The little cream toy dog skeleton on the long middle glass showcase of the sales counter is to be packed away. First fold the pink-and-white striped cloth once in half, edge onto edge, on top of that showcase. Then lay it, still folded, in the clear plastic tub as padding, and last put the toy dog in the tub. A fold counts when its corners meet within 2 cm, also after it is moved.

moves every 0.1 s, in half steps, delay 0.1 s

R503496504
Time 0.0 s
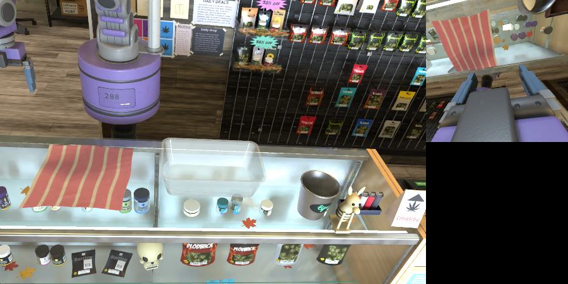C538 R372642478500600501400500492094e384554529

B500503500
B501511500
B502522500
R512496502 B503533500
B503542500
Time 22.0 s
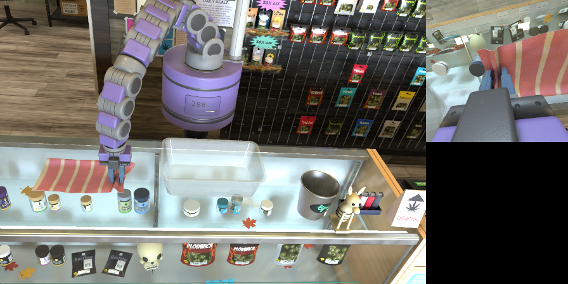C538 R442719472500600500400500494016e458612509

R502502502500500500493
R502504502500500500495
R503504504500500500495
hold
hold
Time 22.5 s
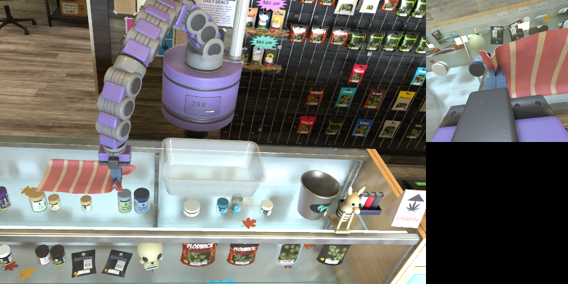C538 R442719472500600500400500494003e458612509

R494474503
R486446502
R482428501500500502490
R482430503
R492458503500500500500
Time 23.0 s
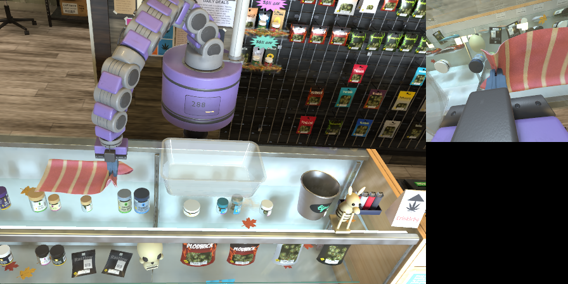C538 R438708472499600500400499494003e459603511

R498484502
hold
hold
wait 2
R484452500
R467408499
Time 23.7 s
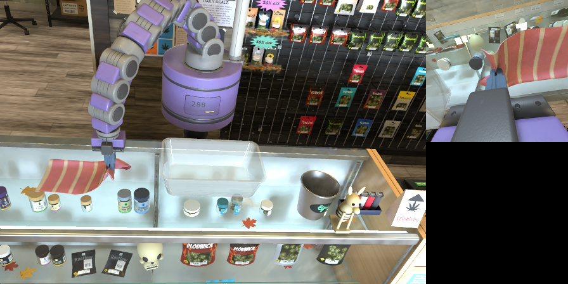C538 R437705472500600500400500494003e459601511

R460390502
R462396502
R464396501e469456521
R464394501e467460523
R466392501
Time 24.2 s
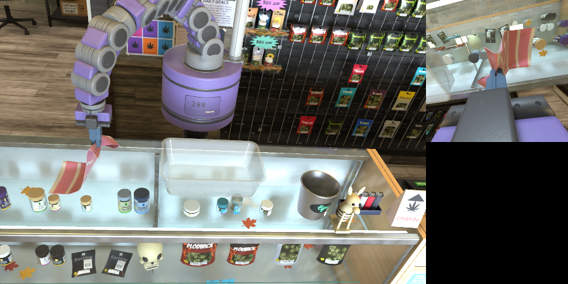C538 R428679471499600500400499494003e454586516

R470392502
R482390503
R497390505
R521394507
R546400509
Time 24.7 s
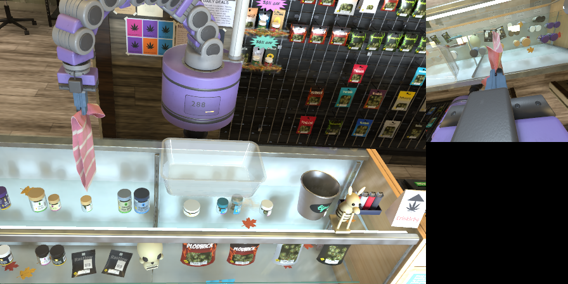C538 R421649471499600500400499494003e449573521

R570414512e546452511
R587428513
R597444516
R608456516
R612474516
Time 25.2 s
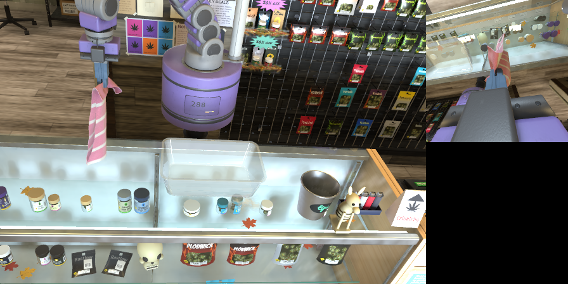C538 R443627474499600500400499494003e472554526

R613486516
R613494516
R614496520
R614494518500500498500
R612498518
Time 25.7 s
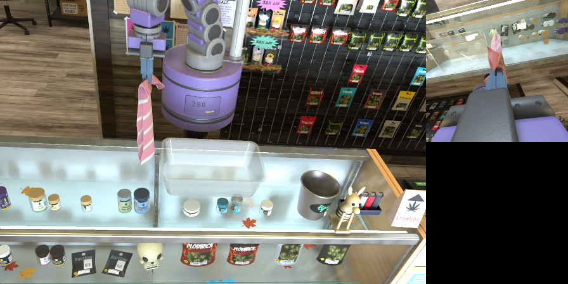C538 R473625478499600500400499494003e499549530

R612496516e587504517
R604498517502502500500
R564498511
R521496505500500498500
hold
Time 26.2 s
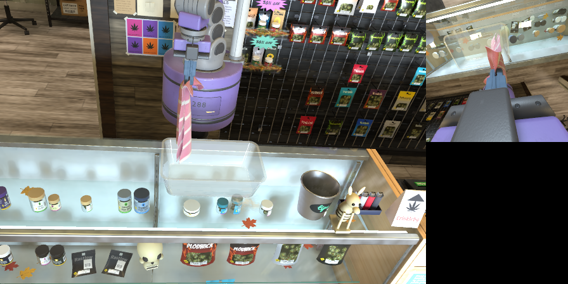C538 R497625481499600500400499495003e515549534

hold
hold
hold
R494498501
hold
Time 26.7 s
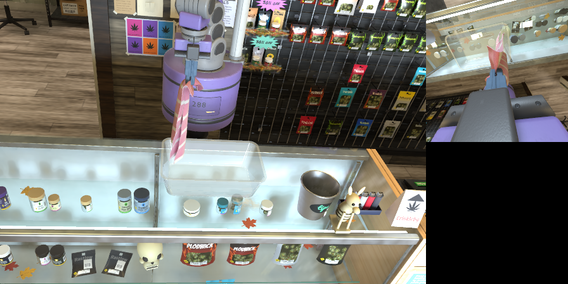C538 R496625480500600500400500495003e515549534

hold
hold
hold
R479538505
R458578506
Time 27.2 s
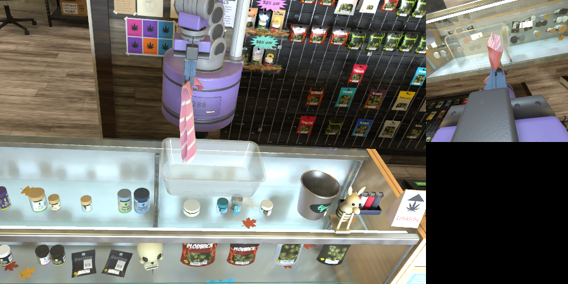C538 R495626480500600500400500495003e514550533

R456592504
R466586505
R483580507
R501574506
R527566502
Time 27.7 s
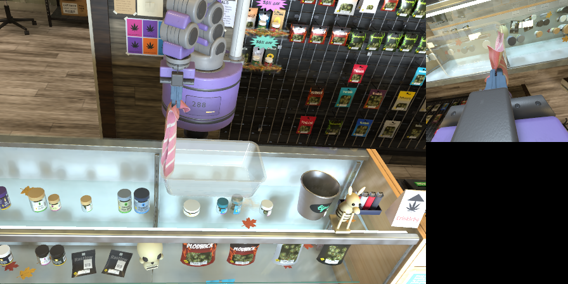C538 R487648481501600500400501495003e511559528

R551558503e545544489
R565552501e554540494
R569550500
R571552502
R567552502
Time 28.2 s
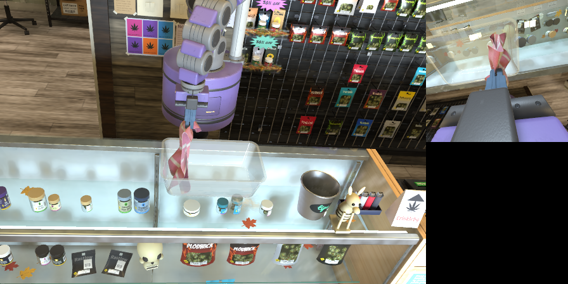C538 R502666480500600500400500495003e525571525

R566552498
R566552498
R566552498
R564552499
R564556499
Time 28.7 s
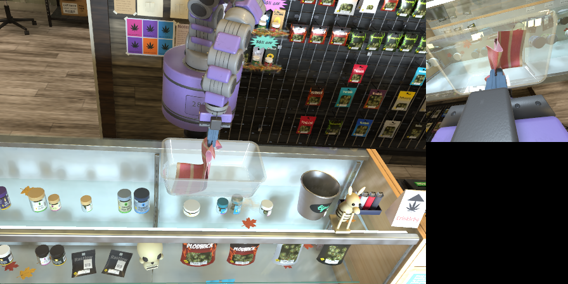C538 R518680479500600500400500495003e534579523

R563558499
R559556499
R557560500
R555562500
R552562498e518540471
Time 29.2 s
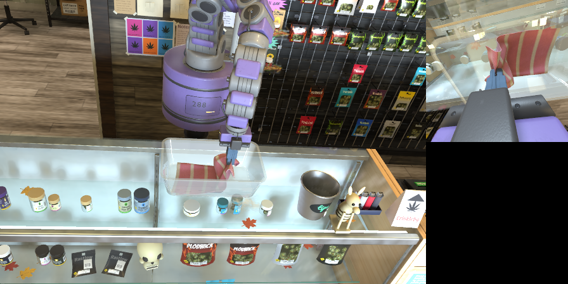C538 R536697479499600500400499495003e543592520

R551566501e516540459
R542564498e513542468
R522540501e508530483
R506510501e501514494
hold
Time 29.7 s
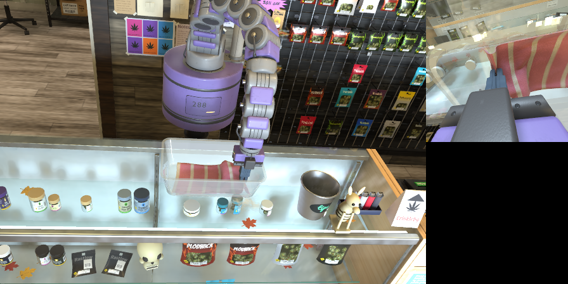C538 R548713478499600500400499495003e547602513

hold
hold
hold
R496496503500500498527
hold
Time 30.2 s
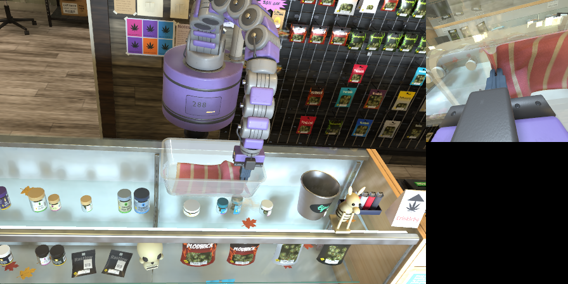C538 R548713478500600500400500495007e547602513

R496496503500500500500
hold
hold
R498498502
R498468502
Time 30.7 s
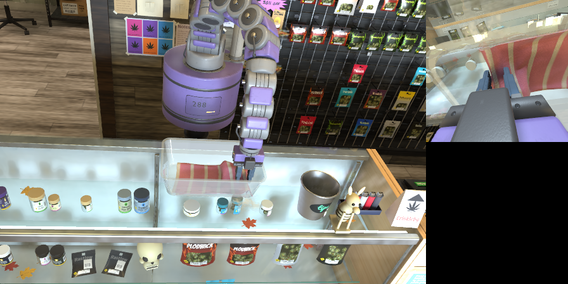C538 R548713478500600500400500495030e547602513

R496416503
R495378497
R494368487
R485378466
R473388443
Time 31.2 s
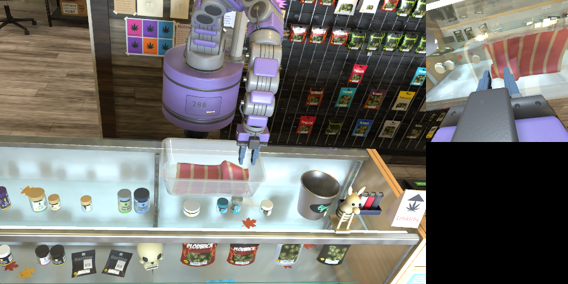C538 R547685474500600499400500495030e545583519

R463404425502500500507
R459420411
R455442402500502498520e417498419
R450468396498504498500e428514408
R451492402500506500528e440540412
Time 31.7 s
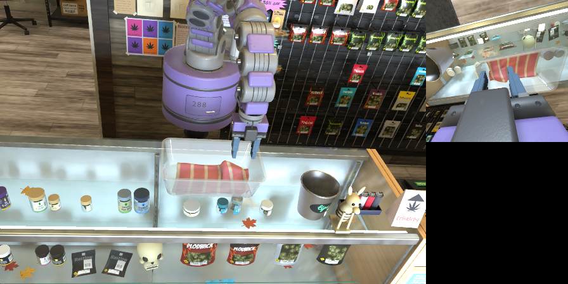C538 R537667451501600501400501495055e525578502

R457498413e456550424
R463500427498504500500e471554438
R468500434e482560446
R477500453498502500500e494550460
R487500484e497528482
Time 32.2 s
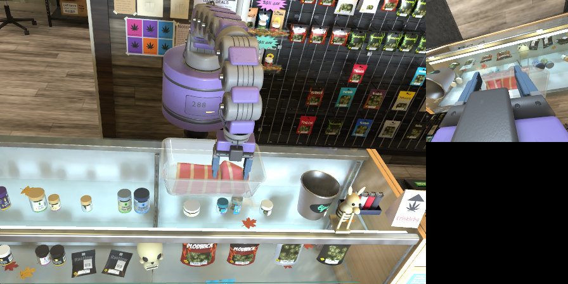C538 R528667432501600501400501498074e518589489

hold
hold
hold
R500498500
hold
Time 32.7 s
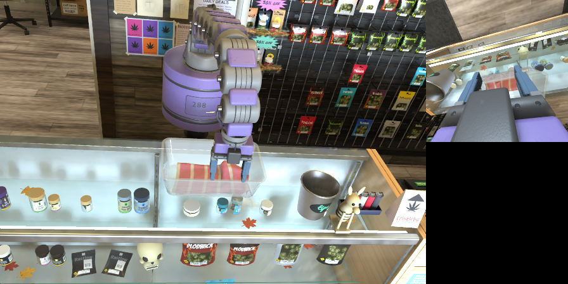C538 R527668431501600501400501499074e517591487

R502498502
hold
hold
R498496502
hold
B500502500
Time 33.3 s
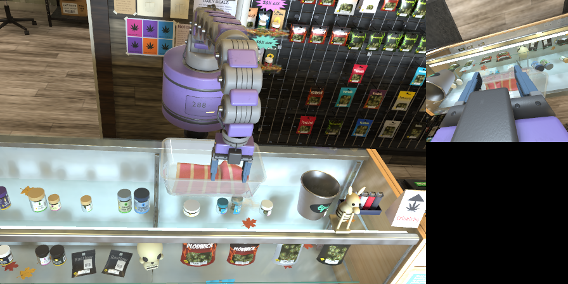C538 R528668431501600500400501499074e518592487

B500507500
B501516500
B501526500
B502536500
B502545500
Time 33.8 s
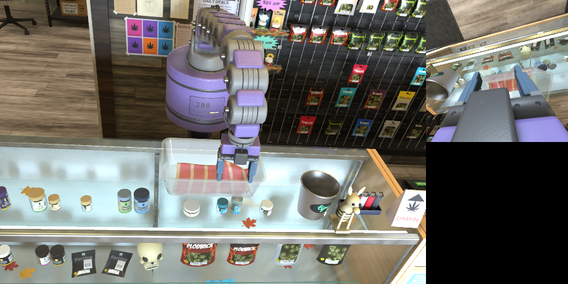C538 R537668431501600500400501499074e529592487

B503553500
B503558500
B503562500
B503564500
B503566500
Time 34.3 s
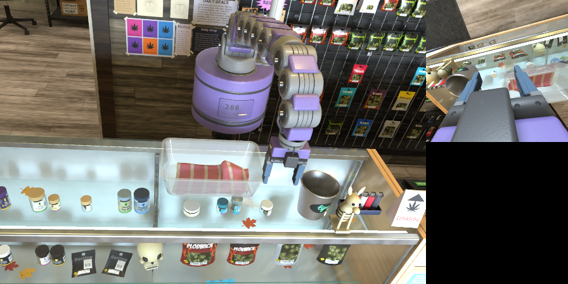C538 R571668432501600500400501499074e561592488

B503568500
B503567500
B504564500
B503560500
B503553500
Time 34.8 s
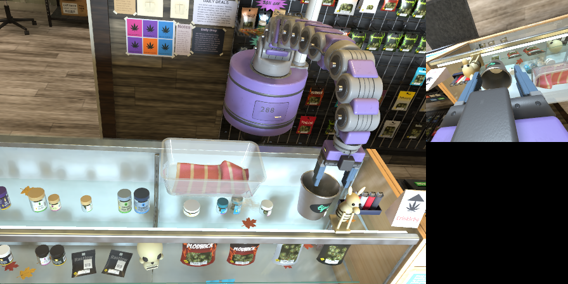C538 R606668433501600500400501499074e596592489

B502546500
B502538500
B501529500
B501520500
B501510500
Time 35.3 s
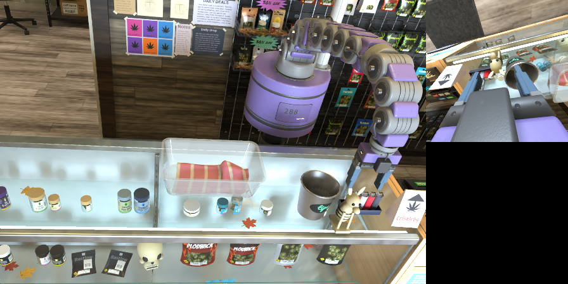C538 R625668434500600500400500499074e612592490

hold
hold
hold
hold
hold
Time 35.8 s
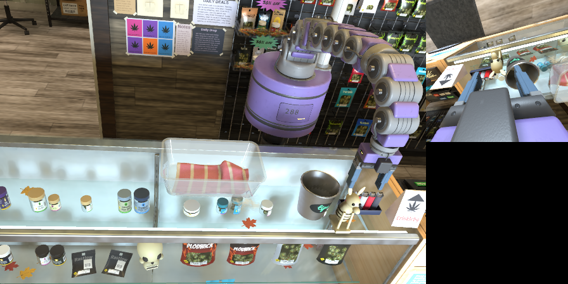C538 R624668434501600500400501499074e615592490

R507538509498492502500 B500500500
R506580515498486502494
R502596514500490500500
R499588506500496500495
R499576504
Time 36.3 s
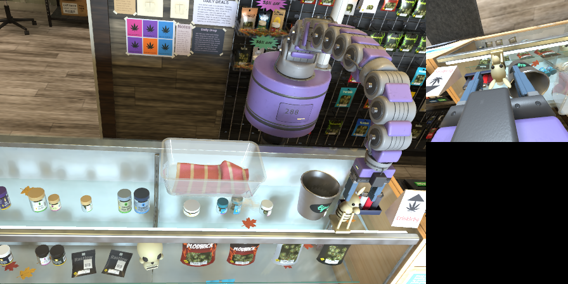C538 R626684435500600501400500492065e617597489

R498556502
R498528502
R498506502
hold
hold
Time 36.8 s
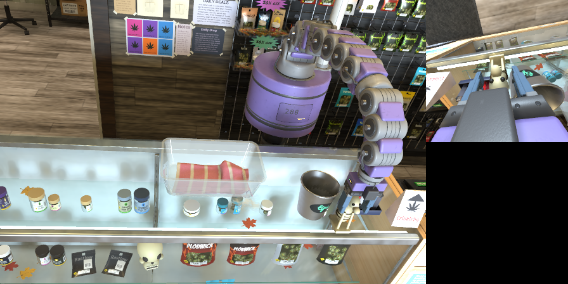C538 R626695435500600500400500492065e617605488

hold
hold
R496496503
R494496503
hold
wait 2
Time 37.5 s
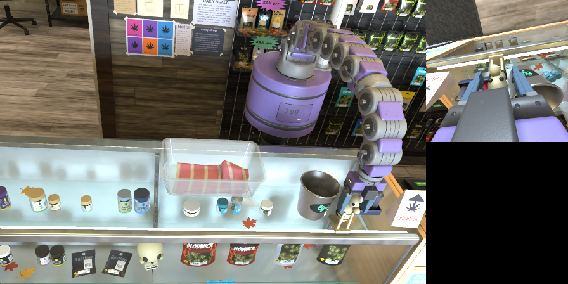C538 R625695435500600500400500492065e616605488

R498498502500500500497
hold
hold
R498496502500500500497
hold
R500496502500500500497
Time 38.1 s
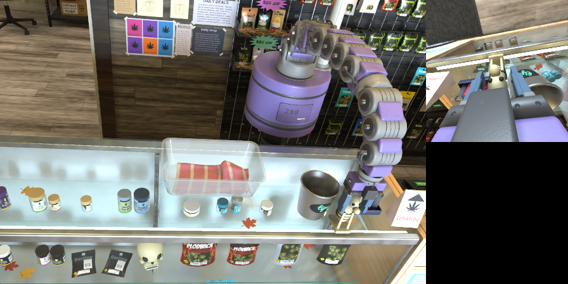C538 R625695436500600500400500492059e617605488

hold
R498498502498500500497
hold
R498496502500500498497
hold
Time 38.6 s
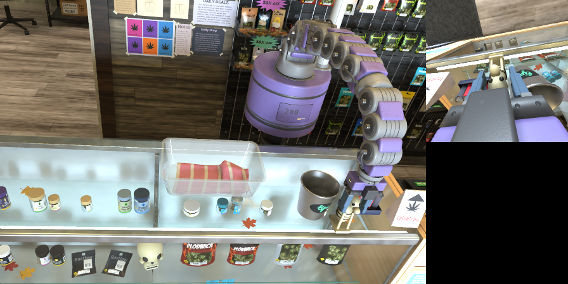C538 R626694435500600500400500492050e617604488

R498498502500500500497
hold
R499496504500500500497
hold
R498498502500500500497
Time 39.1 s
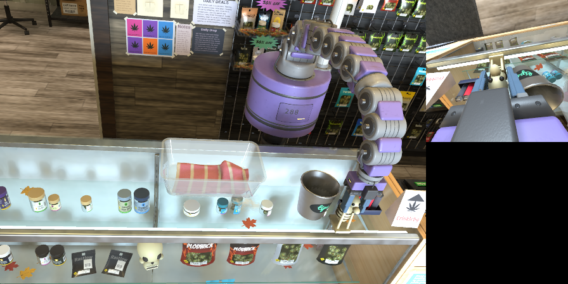C538 R625694436500600500400500492044e617604488

hold
R498498502500500500497
hold
R498498502500500500497
hold
R498498502500500500497
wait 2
R508462501
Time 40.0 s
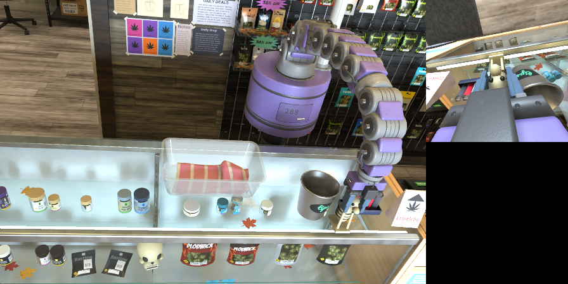C538 R625694436500600500400500492040e617604488

R516422500
R518398499500500500497
R514394502500500500500
R512392498500500500497
R505392503
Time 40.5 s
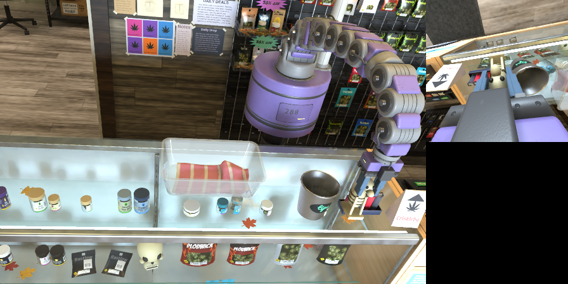C538 R630670435500600500400500492039e619591491

R479402511500500500497
R449422522
R418454530
R400480533
R392496534
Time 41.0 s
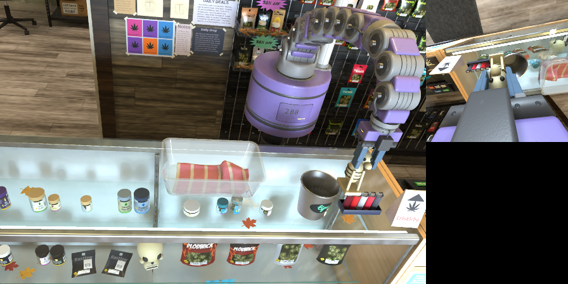C538 R618654440500600500400500492039e613579496

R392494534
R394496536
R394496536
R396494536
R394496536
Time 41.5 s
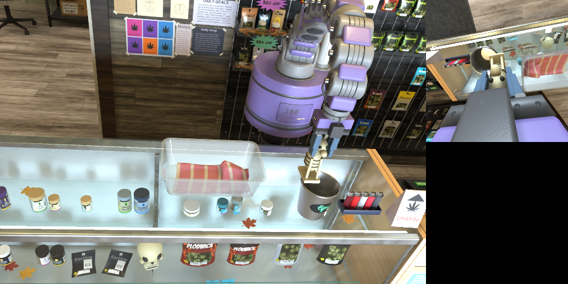C538 R589654449500600500400500492039e596570504

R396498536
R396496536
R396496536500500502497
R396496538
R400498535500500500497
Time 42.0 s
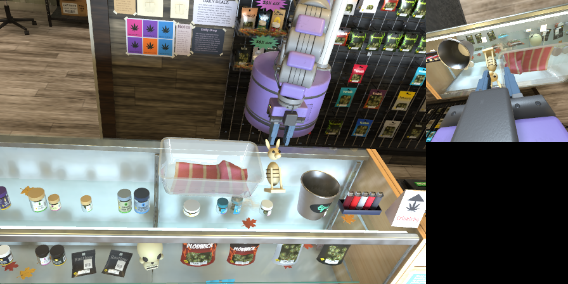C538 R561654459500600500400500492033e577567510

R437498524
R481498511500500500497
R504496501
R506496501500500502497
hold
